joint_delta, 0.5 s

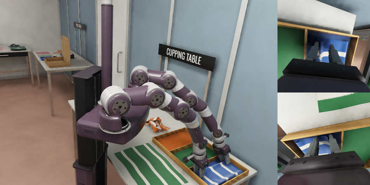R joints -38 86 21 41 -1 21 -7, 463 124 40, 14 10 -99, -72 70 -3, 36. L joints 11 94 22 26 0 13 -145, 622 298 37, 40 8 -91, 67 -70 24, 36. Torso joints 924. Base. Camera 334 -910 885, -23 91 -36, 96 26 6

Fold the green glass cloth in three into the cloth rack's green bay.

R496413535564498487506500 L501400559559502482497500 B500500500
